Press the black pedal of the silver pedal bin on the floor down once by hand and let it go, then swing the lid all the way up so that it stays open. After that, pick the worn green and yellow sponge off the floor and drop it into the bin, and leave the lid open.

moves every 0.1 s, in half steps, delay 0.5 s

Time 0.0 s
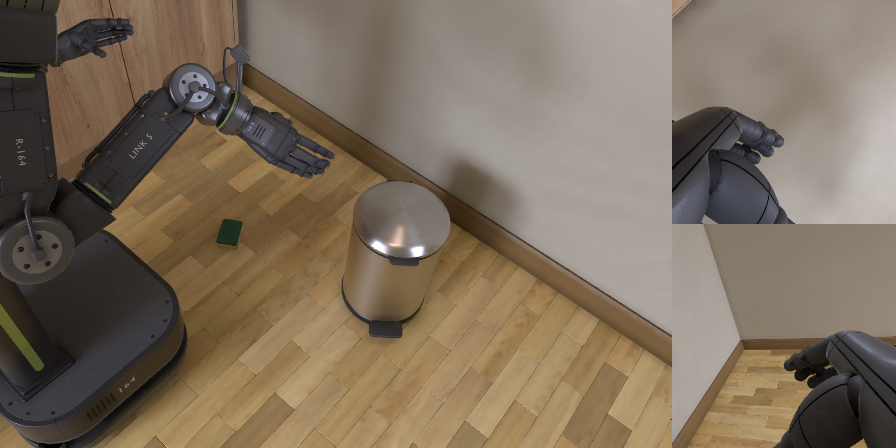C552 R501668420557565550566499425080t513490603i518589604m503589605r489590602l476588586e412662362 L402688507595490471471508405081t513510603i518411604m503411605r489410602l476412586e297662467

hold
R500502500 L500502500
R500506500e500506500 L500506500e500506500
R500514500e500514500 L500514500e500514500
R500522500e500524500 L500522500e500524500
R500528500e500532500 L500530500e500532500
R500536500e500540500 L500536500e500538500
R498544501e500546500 L500544500e500544500
R498552501e497548499 L497552499e500550500
R499560498e496550500 L497560499e503552501
R499560498e496550500 L500560500e504554500
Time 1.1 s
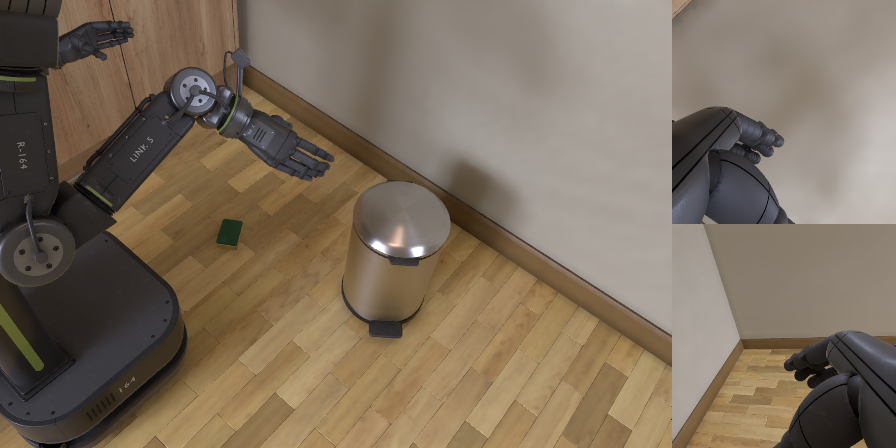C552 R501670420557565550566499425080t513490603i518589604m503589605r489590602l476588586e412664362 L402690507595491471471508405081t513510603i518411604m503411605r489410602l476412586e298664467

R500558500e496552500 L500558500e503554501
R498552501e500552500 L500552500e500552500
R500552500e500552500 L500552500e500552500
R500550500e500552500 L500552500e500552500
R500552500e500552500 L500552500e500552500
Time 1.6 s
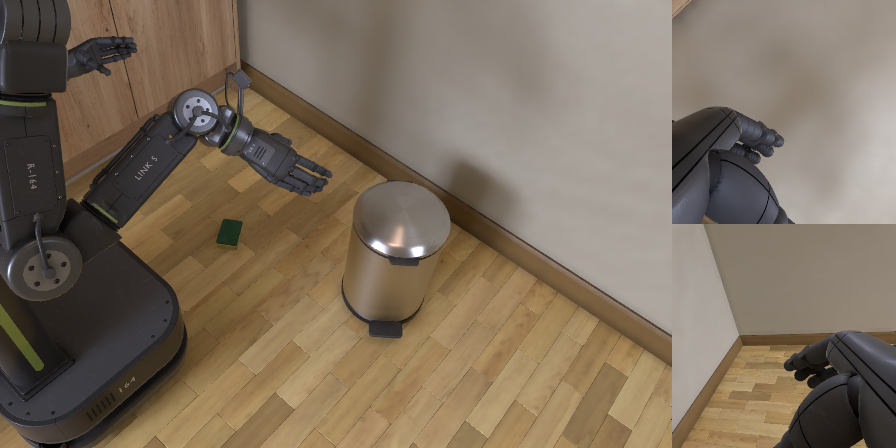C552 R501680420557565550566499425080t513490603i518589604m503589605r489590602l476588586e412674362 L402701507595491471471508405081t513510603i518411604m503411605r489410602l476412586e298673467

R500550500e500552500 L500550500e498552501
R500550500e500552500 L500550500e498552501
R499552498e500552500 L500552500e500552500
R500550500e500552500 L500550500e499552498
R498550501e500552500 L498550501e499552498
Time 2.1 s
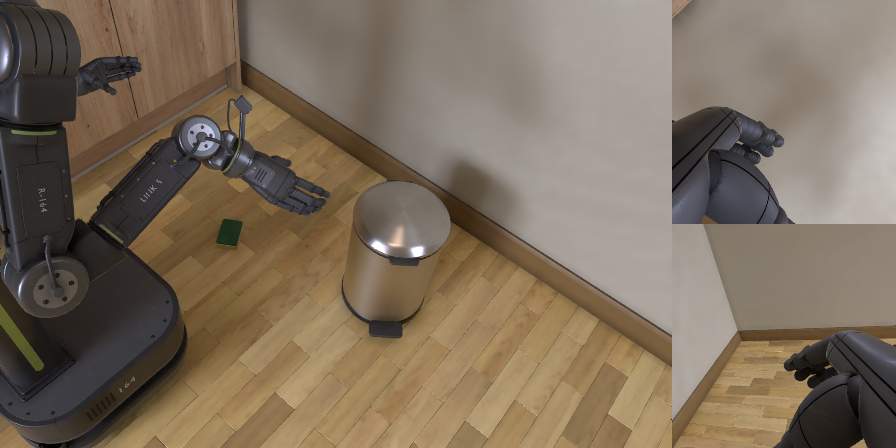C552 R501692420557565550566499425080t513490603i518589604m503589605r489590602l476588586e412685362 L402713507595490471471508405081t513510603i518411604m503411605r489410602l476412586e298685467

R498550501e500552500 L498552501e500552500
R500552500e500552500 L500552500e500552500
R499550498e500552500 L500550500e500552500
R500552500e500552500 L500552500e500552500
R500552500e500552500 L499552498e500552500
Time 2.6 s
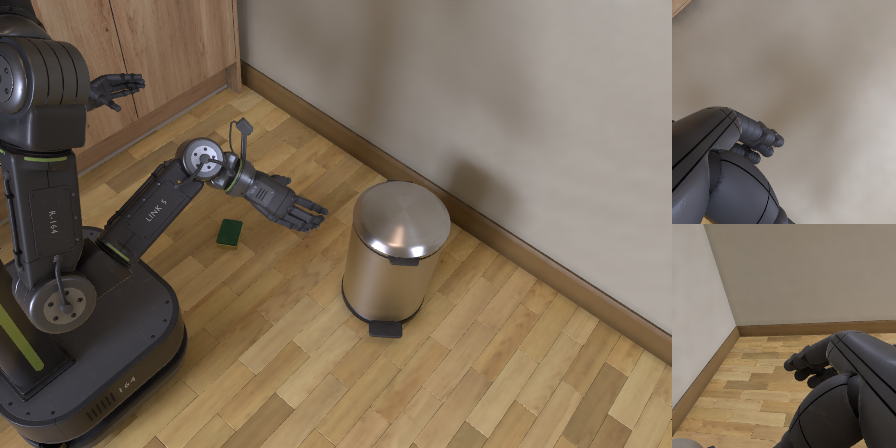C552 R501705420557565550566499425080t513490603i518589604m503589605r489590602l476588586e412699362 L402725507595491471471508405081t513510603i518411604m503411605r489410602l476412586e298699467

R500552500e500552500 L499552498e500552500
R500550500e500552500 L500550500e498552501
R499552498e500552500 L500552500e500552500
R500550500e500552500 L500550500e500552500
R500550500e500552500 L500550500e500550500
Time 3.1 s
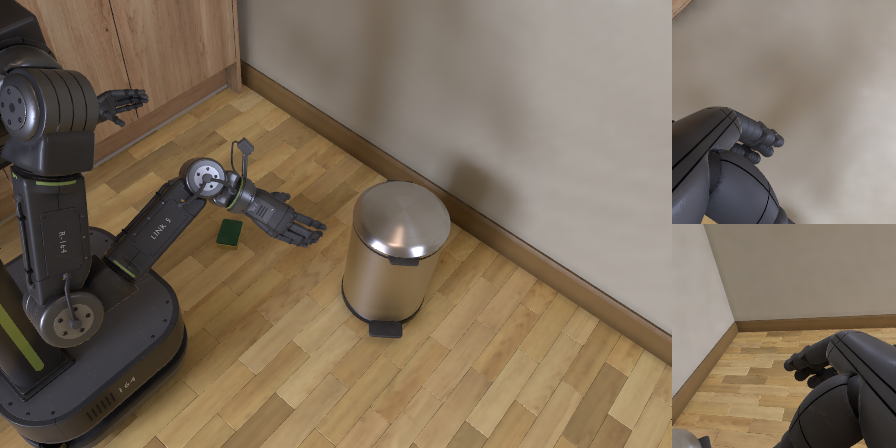C552 R501716420557565550566499425080t513490603i518589604m503589605r489590602l476588586e412710362 L402737507595491471471508405081t513510603i518411604m503411605r489410602l476412586e298710467

R500550500e500550500 L500550500e500550500
R498550501e500550500 L500550500e500550500
R498548501e500550500 L500548500e500550500
R500550500e500550500 L498550501e500550500
R500548500e502550499 L498548501e498550501
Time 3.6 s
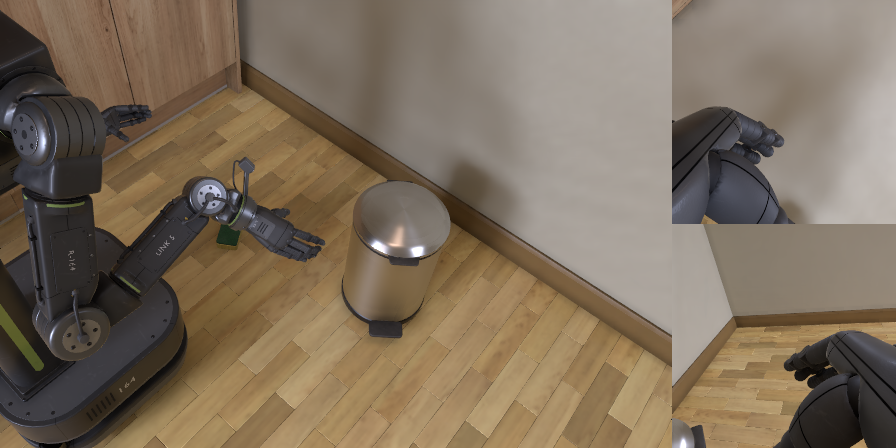C552 R501726420557565550566499425080t513490603i518589604m503589605r489590602l476588586e412719362 L402747507595491471471508405081t513510603i518411604m503411605r489410602l476412586e298719467

R500552500e499550498 L500552500e500552500
R499552498e500550500 L500552500e500552500
R499550498e500552500 L500552500e500552500
R500550500e500552500 L500550500e500552500
R500550500e500552500 L500550500e500552500
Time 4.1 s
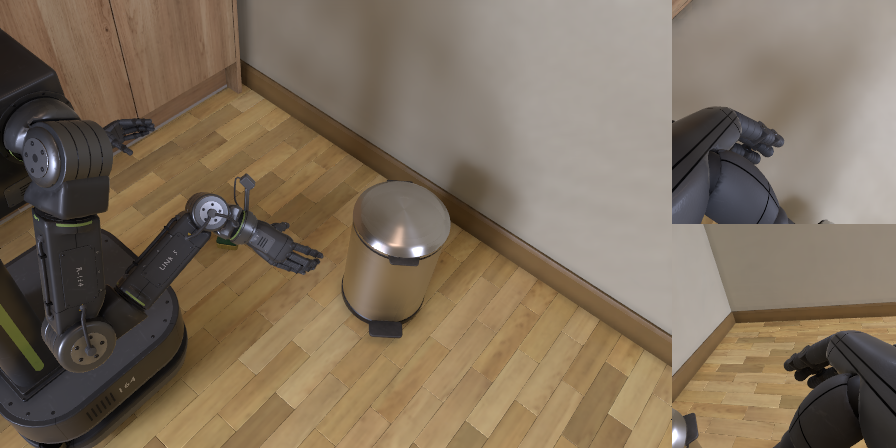C552 R501737420557565550566499425080t513490603i518589604m503589605r489590602l476588586e412730362 L402758507595490471471508405081t513510603i518411604m503411605r489410602l476412586e298730467

R500550500e500552500 L499550498e499550498
R500550500e500552500 L499550498e500550500
R500550500e500550500 L500550500e500550500
R500550500e500550500 L500548500e500550500
R500546500e502550499 L500546500e498550501
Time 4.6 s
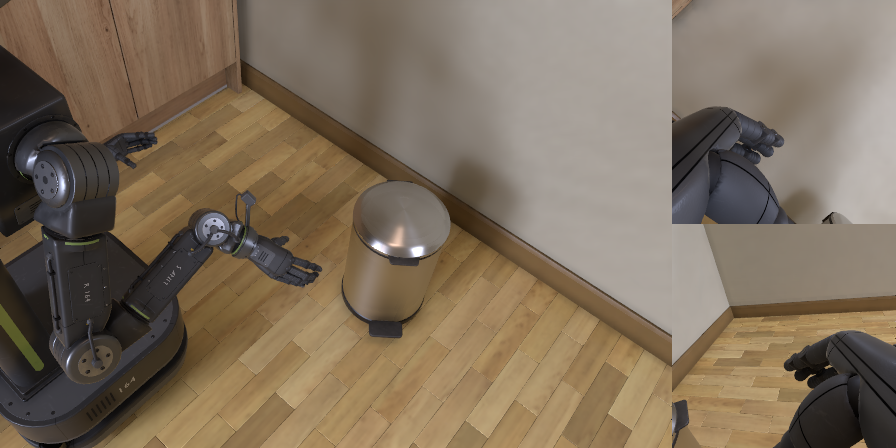C552 R501749420557565550566499425080t513490603i518589604m503589605r489590602l476588586e412743362 L402770507595491471471508405081t513510603i518411604m503411605r489410602l476412586e298743467

R498542501e504550498 L500542500e496548500
R500534500e506548499 L500536500e495546498
R500528500e504538500 L500528500e497536499
R500520500e502524499 L500520500e497524499
R500512500e500512500 L500512500
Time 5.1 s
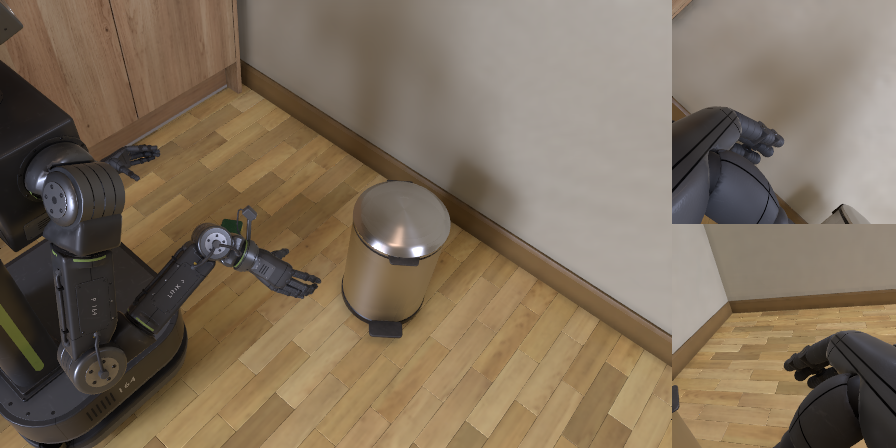C552 R501759420557565550566499425080t513490603i518589604m503589605r489590602l476588586e412752362 L402780507595491471471508405081t513510603i518411604m503411605r489410602l476412586e298752467

hold
hold
hold
R508506503496498500500r500498500l500499501e503502505 L501500502502500504500
R518514505492494502500t500507502i500496501m500498500r500494500l500496502e506506513 L501498506504500509500
